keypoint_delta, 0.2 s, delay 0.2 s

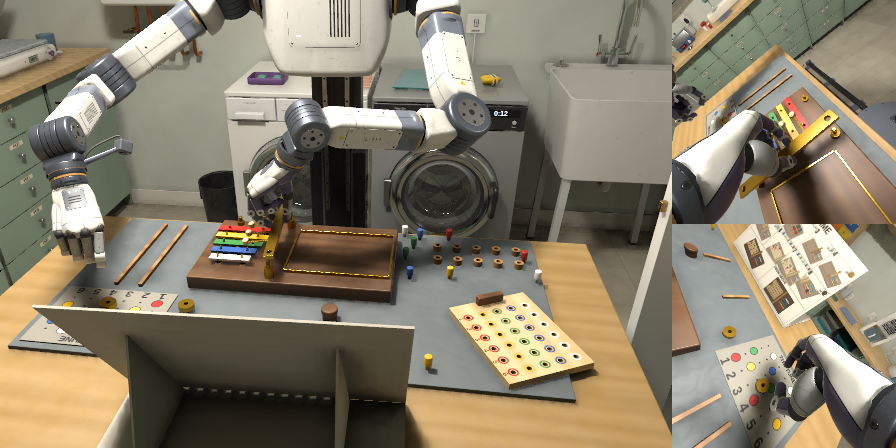R -424 529 844, 1 100 0, 44 0 -90, 14, tips 18 27 107, 17 67 108, 7 43 74, -10 41 66, -21 39 59. L -123 528 1000, 15 99 7, 97 -13 -22, 0, tips 17 -35 126, 21 -65 125, 6 -34 78, -13 -58 119, -18 -33 68. Base. Camera 1490, -1 48 88, 100 2 0

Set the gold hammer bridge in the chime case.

R500500500502500496498500504t500500500i500500500m500500500r500500499l500500500 L505502504492503493492502493t499478492i499513496m500500500r501506497l500500500 B500500500
